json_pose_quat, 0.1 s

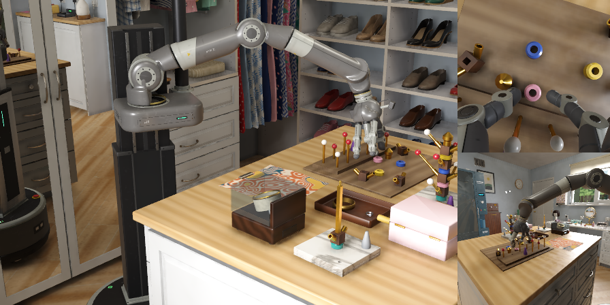R 373 755 64, 27 21 -94, 62 -78 0, 38, tips 0 -32 175, 30 124 157, 0 30 178, -30 125 157. Base. Camera 2210 -434 823, -89 30 -34, 33 94 -2
{"arm": {"position": [0.373, 0.755, 0.064], "rotation": [0.055, -0.929, -0.325, -0.166], "gripper": 0.038, "thumb": [0.000, -0.032, 0.175], "index": [0.030, 0.124, 0.157], "middle": [0.000, 0.030, 0.178], "ring": [-0.030, 0.125, 0.157]}, "base": [0.000, 0.000, 0.000]}

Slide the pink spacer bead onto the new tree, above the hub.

{"arm": {"position": [0.374, 0.755, 0.058], "rotation": [0.059, -0.929, -0.324, -0.171], "thumb": [0.000, -0.031, 0.175], "index": [0.030, 0.125, 0.158]}}
